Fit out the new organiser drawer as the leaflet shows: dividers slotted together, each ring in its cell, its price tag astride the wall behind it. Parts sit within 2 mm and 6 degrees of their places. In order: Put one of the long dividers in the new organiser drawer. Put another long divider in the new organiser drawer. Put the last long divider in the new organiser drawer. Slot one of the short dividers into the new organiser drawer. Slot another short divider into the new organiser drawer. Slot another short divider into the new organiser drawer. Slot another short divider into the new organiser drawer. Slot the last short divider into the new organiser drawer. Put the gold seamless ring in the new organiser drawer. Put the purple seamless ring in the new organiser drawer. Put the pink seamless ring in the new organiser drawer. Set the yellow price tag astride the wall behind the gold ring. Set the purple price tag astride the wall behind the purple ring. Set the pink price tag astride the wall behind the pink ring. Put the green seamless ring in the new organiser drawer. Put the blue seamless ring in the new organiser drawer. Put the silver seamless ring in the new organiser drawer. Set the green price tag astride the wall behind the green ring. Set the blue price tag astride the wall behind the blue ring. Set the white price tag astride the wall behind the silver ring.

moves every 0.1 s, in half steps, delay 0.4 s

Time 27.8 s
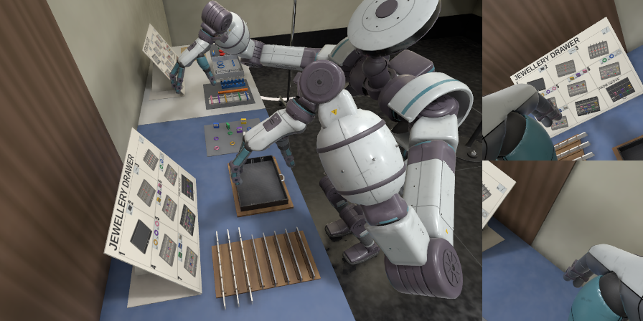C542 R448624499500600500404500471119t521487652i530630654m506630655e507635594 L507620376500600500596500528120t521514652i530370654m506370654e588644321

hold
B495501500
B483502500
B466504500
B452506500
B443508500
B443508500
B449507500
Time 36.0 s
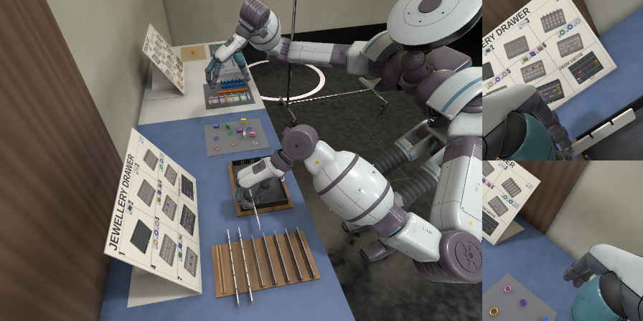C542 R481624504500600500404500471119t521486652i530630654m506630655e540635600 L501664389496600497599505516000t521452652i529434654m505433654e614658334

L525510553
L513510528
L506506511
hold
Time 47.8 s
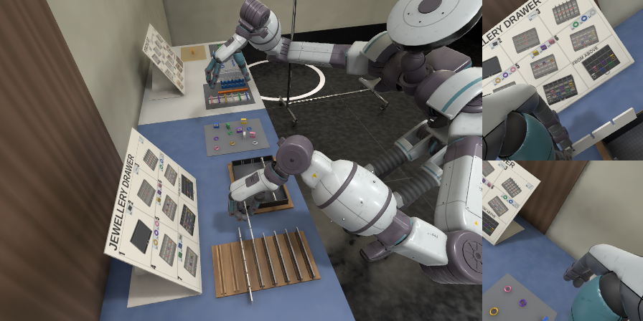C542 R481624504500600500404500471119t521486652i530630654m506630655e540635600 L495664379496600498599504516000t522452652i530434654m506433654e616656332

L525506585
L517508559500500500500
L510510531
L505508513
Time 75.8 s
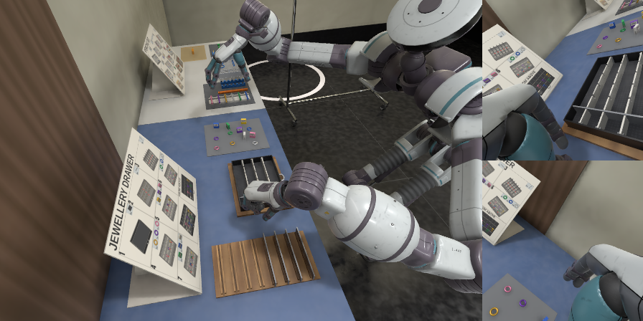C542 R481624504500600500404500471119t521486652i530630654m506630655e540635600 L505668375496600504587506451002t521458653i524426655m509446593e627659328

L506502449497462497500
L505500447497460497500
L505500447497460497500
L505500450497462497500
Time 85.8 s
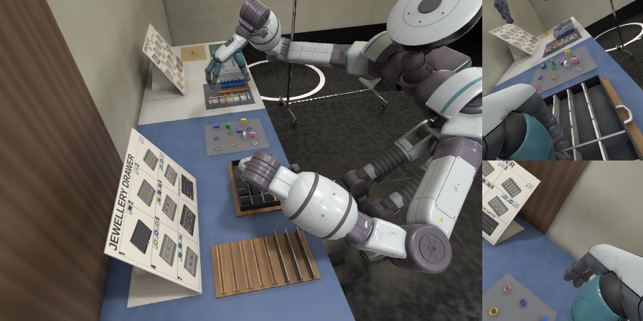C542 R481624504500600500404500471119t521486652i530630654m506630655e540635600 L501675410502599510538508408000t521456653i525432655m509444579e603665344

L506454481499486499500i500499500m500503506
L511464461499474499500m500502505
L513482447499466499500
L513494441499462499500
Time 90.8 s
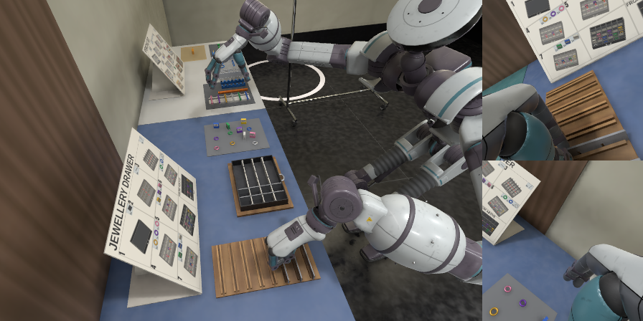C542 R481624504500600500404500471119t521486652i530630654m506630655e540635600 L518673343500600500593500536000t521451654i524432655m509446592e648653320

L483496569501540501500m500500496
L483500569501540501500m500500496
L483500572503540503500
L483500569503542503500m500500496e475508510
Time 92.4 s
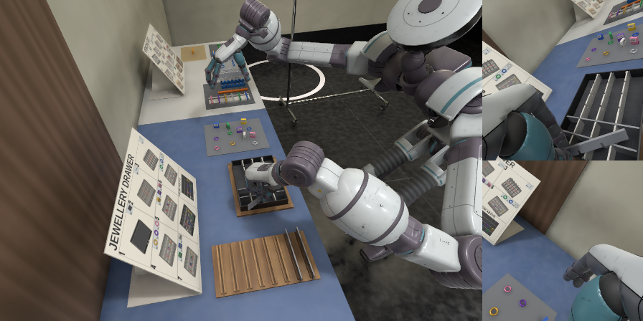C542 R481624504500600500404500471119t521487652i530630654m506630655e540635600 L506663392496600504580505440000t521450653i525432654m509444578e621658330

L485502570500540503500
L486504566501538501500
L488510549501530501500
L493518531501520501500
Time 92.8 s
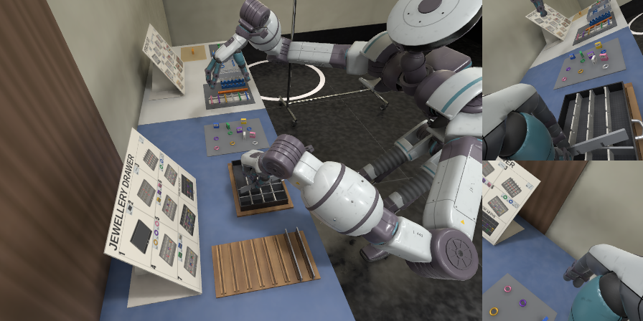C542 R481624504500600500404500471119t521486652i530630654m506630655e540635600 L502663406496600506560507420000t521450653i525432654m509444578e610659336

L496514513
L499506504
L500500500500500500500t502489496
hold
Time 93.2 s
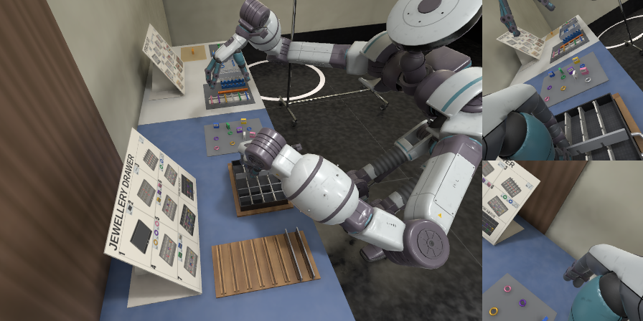C542 R481624504500600500404500471119t521487652i530630654m506630655e540635600 L499665417496600507539508408000t521450653i525432654m509444578e600661344

hold
L499504499
L500508497500502497500
L500512497
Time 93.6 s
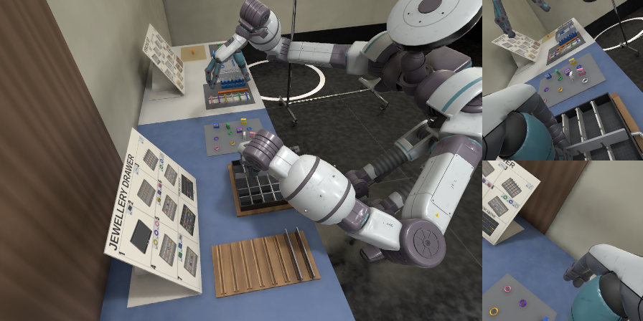C542 R481624504500600500404500471119t521486652i530630654m506630655e540635600 L499666419496600508537509407000t521450653i525432655m509444578e599662346

L499512499
L503510500
L504506501
L504506501500500497500
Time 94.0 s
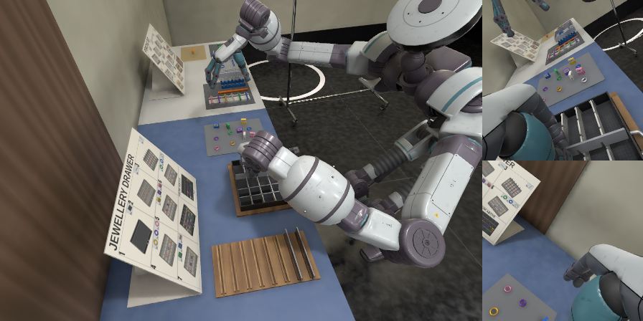C542 R481624504500600500404500471119t521486652i530630654m506630655e540635600 L499667418497600508536508407000t521450653i525432654m509444578e598662346

L500510500500500494500
L497514500501500493500
L496516499
L497514500
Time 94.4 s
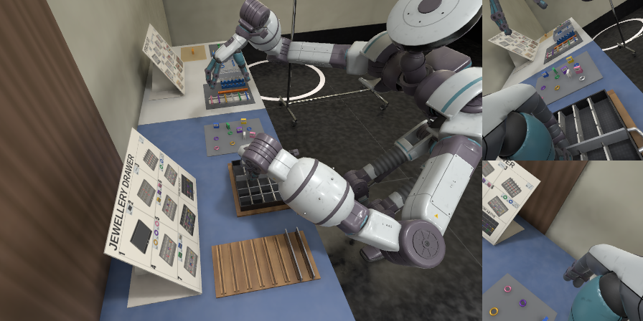C542 R481624504500600500404500471119t521487652i530630654m506630655e540635600 L499669418497600508536508407000t521450653i525432654m509444578e599663346

L499510499
L500506500
L500506500
hold
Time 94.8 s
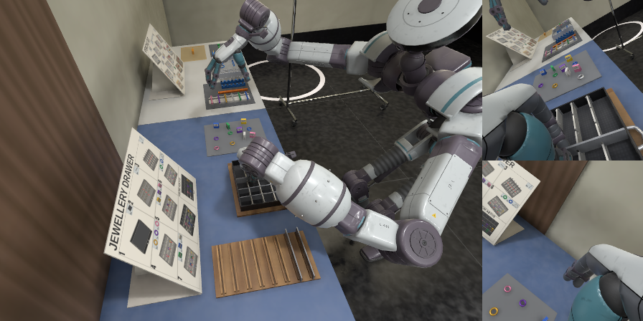C542 R481624504500600500404500471119t521486652i530630654m506630655e540635600 L499672418501600508536507407000t521450653i525432654m509444578e598663347

hold
hold
hold
L500506500
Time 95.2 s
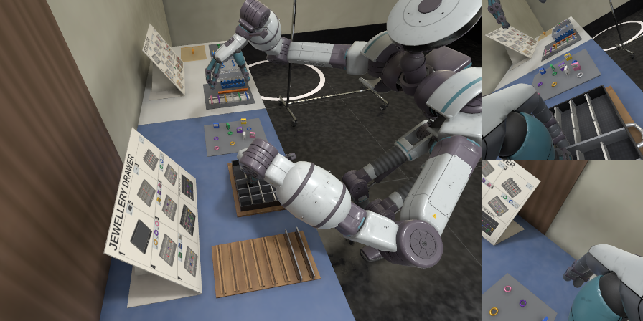C542 R481624504500600500404500471119t521486652i530630654m506630655e540635600 L499673418500600508536508407000t521450653i525432654m509444578e599664347

L500512500
L500514500
L500508500
L500504500
hold
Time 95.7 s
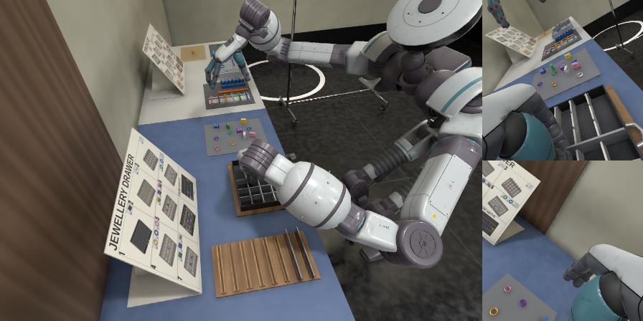C542 R481624504500600500404500471119t521486652i530630654m506630655e540635600 L499673418500600508536508407000t521450653i525432654m509444578e599665347

Lt503490497
hold
hold
L500502500500500497500t501495498i501505498
Lt500499500i500499500
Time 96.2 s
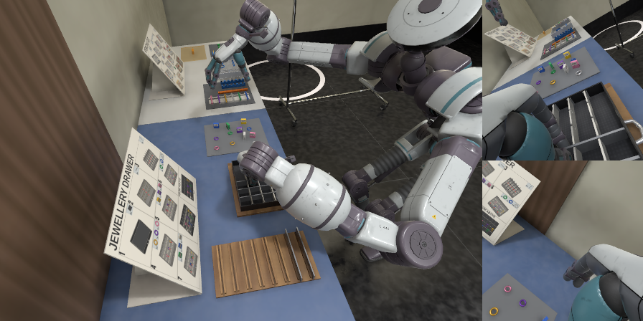C542 R481624504500600500404500471119t521486652i530630654m506630655e540635600 L499675418500600508536508407000t521450653i525432654m509444578e599665347

Lt500501500
hold
Lt500501500i500499500
Lt500501500
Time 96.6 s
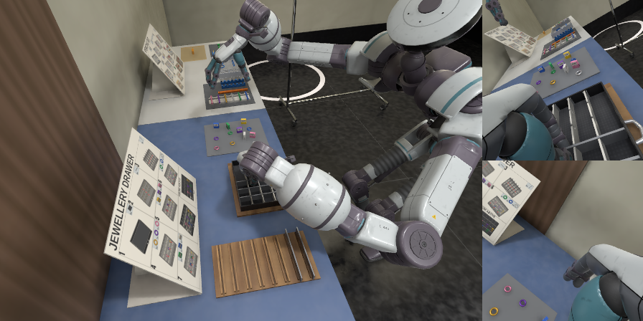C542 R481624504500600500404500471119t521486652i530630654m506630655e540635600 L499675418501600508536507407000t522450653i525432654m509444578e599665347

Lt500504500i499496500
hold
Lt500504500m500500502
Lm500504505
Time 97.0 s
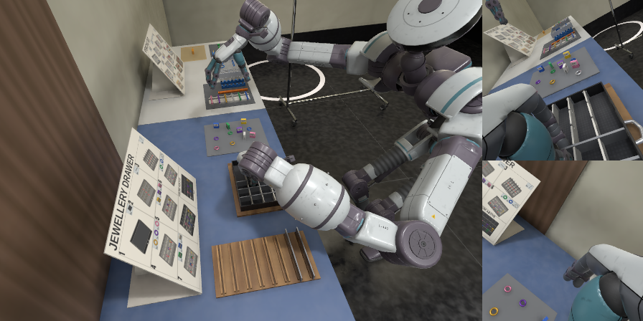C542 R481624504500600500404500471119t521486652i530630654m506630655e540635600 L499675418502600508536507407000t521452653i525430655m509444578e599665347

L500488497500498500500t500502500m500501507e501488493
L503466494500496500500m500502506
L508454480499488501500m500499508
L515464457499474501500
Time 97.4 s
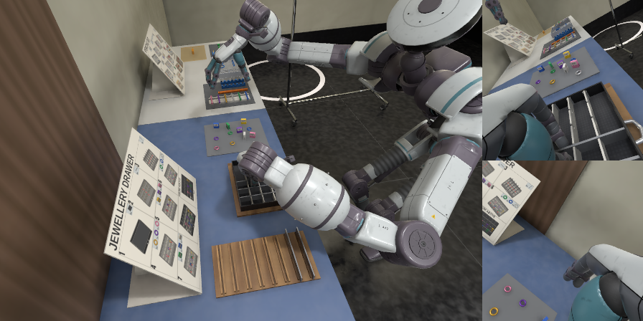C542 R481624504500600500404500471119t521486652i530630654m506630655e540635600 L499675418502600508536507407000t521456653i524426655m509444580e599665347

L520480440499464499500
L524492432500462497500m499500503
L524498435499462499500
L523500437499460499500m500500501
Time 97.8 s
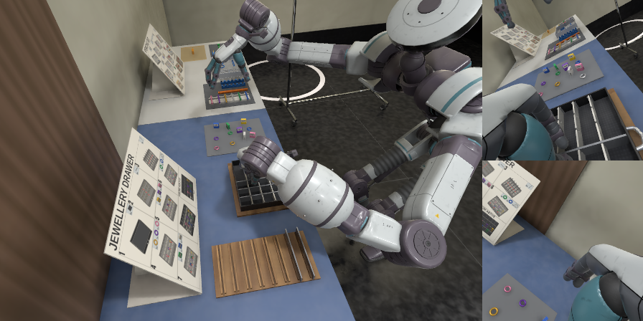C542 R481624504500600500404500471119t521486652i530630654m506630655e540635600 L500669416501600508542507409001t521457653i524426655m509446589e599662345

L524500438499460499500
L524500438499460499500e562486462
L524502435497462500500e564484463
L521502435497462500500e561484466
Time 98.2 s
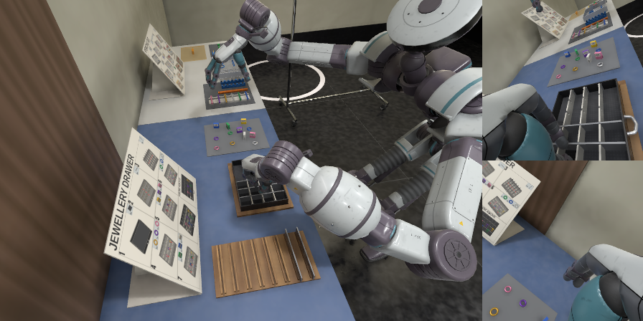C542 R481624504500600500404500471119t521487652i530630654m506630655e540635600 L505668403500600507564505424001t521457653i524426655m508446593e611661337

L523502434499462499500
L523500437499460499500
L524498435499460499500
L524500435496460499500
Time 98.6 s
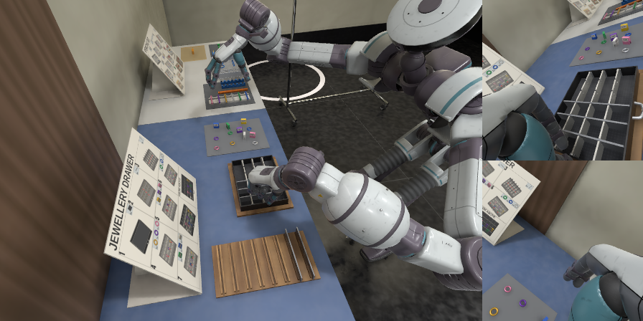C542 R481624504500600500404500471119t521486652i530630654m506630655e540635600 L510668390499600505583504444002t521457653i524426655m509446593e624659329

L523500434496462499500
L523500437497462497500
L523500437499462499500
L523500437499460499500
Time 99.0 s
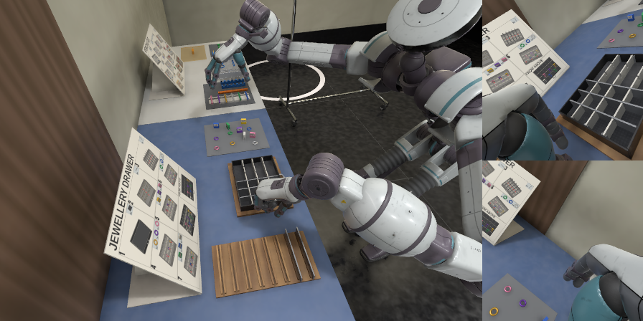C542 R481624504500600500404500471119t521486652i530630654m506630655e540635600 L515668377499600504595503469002t521457653i524426655m509446593e635656324

L523500437496460499500
L523498437496460499500e535478489
L521500438497462497500
L520500442499466499500
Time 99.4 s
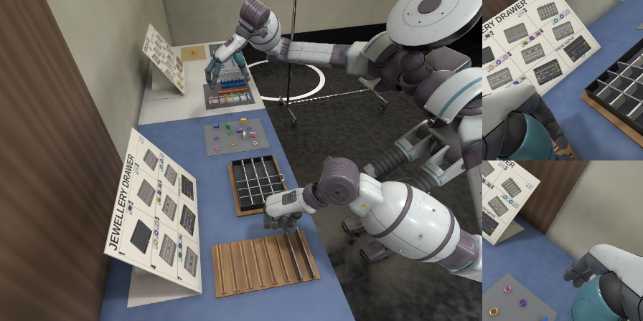C542 R481624504500600500404500471119t521486652i530630654m506630655e540635600 L519668364499600503600501496002t521457653i524426655m509446593e644653320

L518502451499472499500
L513500463497478500500
L507498477497486500500
L502500491499494499500
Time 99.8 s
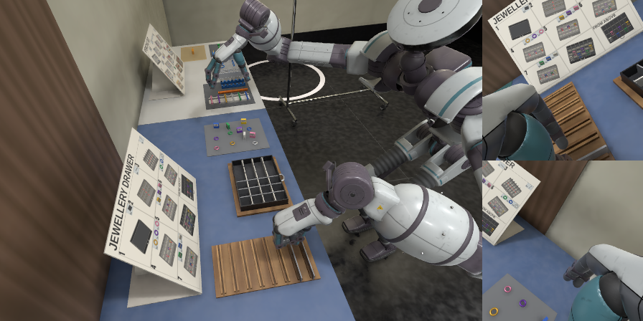C542 R481624504500600500404500471119t521486652i530630654m506630655e540635600 L524668351500600501597500523002t521457653i524426655m509446593e652650318

L501500499
hold
hold
L500512500
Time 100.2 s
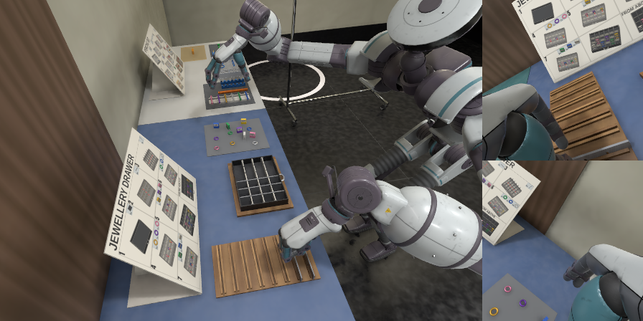C542 R481624504500600500404500471119t521486652i530630654m506630655e540635600 L526667344499600500593500536002t521457653i524426655m509446593e655648317

L500524500
L501532499
L501530499
L500524500
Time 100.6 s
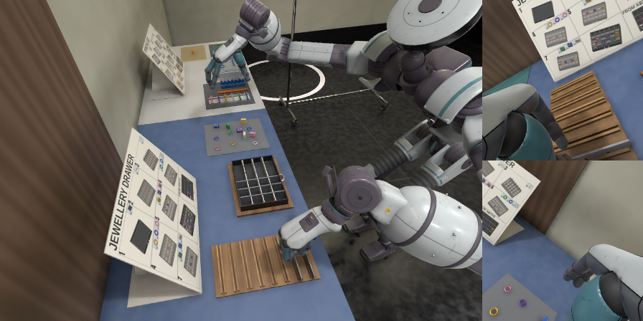C542 R481624504500600500404500471119t521486652i530630654m506630655e540635600 L527668344500600500593500536002t521457653i524426655m509446593e655648318

L500518500
L500510500
hold
hold
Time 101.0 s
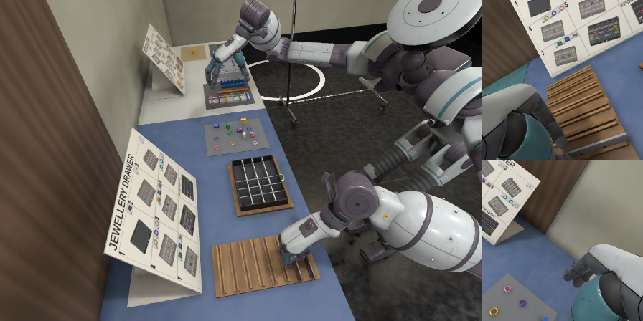C542 R481624504500600500404500471119t521487652i530630654m506630655e540635600 L527673344500600500593500536002t521457653i524426655m509446593e657650318

hold
Lt500497500i500502500
Lt500495500i500504500
hold
Lt500496500i500504500
Lt500496500i500504500
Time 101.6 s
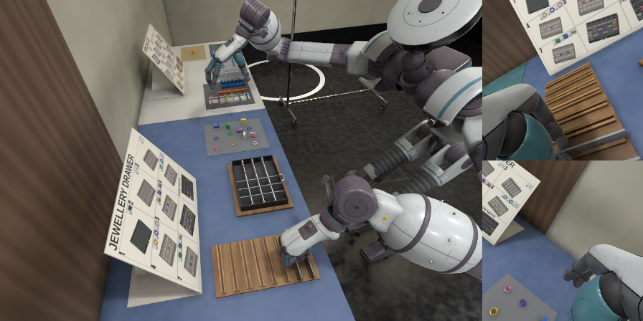C542 R481624504500600500404500471119t521487652i530630654m506630655e540635600 L527675344500600500593500536002t521457653i524426655m509446593e657650318

Lt500496500i500505500
L499488501t500498499i500502499
L499466501t501494497i501506497m500500498
L496448510500506500500t501490496i502510496m500501496
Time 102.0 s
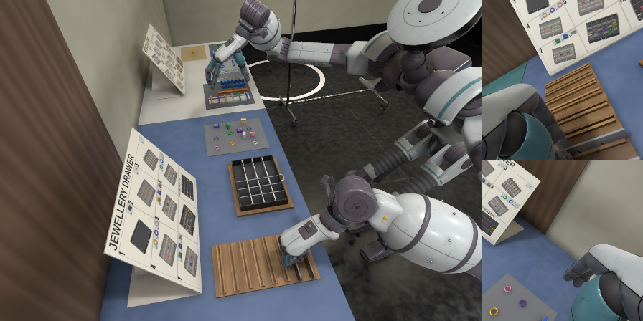C542 R481624504500600500404500471119t521487652i530630654m506630655e540635600 L527675344500600500593500536000t521453653i524430655m509446593e657650318

L493442526500514500500t501489496i502511496e476486500
L485454546499524501500t501490497m500500496e470490503
L480472563500534503500m500500496
L476490573501540501500m500500496
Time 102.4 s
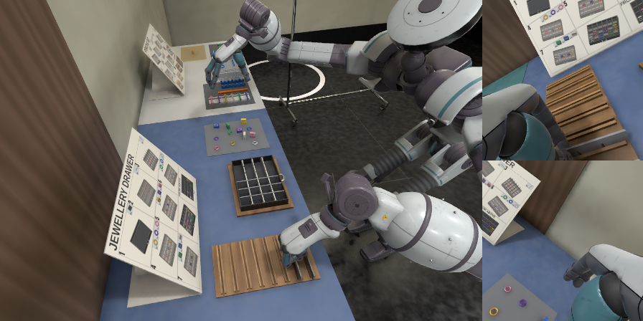C542 R481624504500600500404500471119t521486652i530630654m506630655e540635600 L527672344500600500593500536000t521451653i525432655m509446592e656650318

L475498575501540501500m500500496
L475500575503540503500
L475500575503542503500m500500496
L475500575503542503500
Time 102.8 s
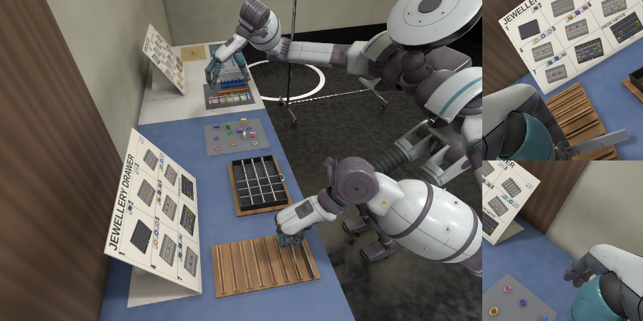C542 R481624504500600500404500471119t521486652i530630654m506630655e540635600 L524663352499600500598501522000t521450653i525433654m509446587e651648318

L473500573501540501500
L473500573501540501500m500499498e450512519
L474500576503540503500e449510521
L474500576503540503500
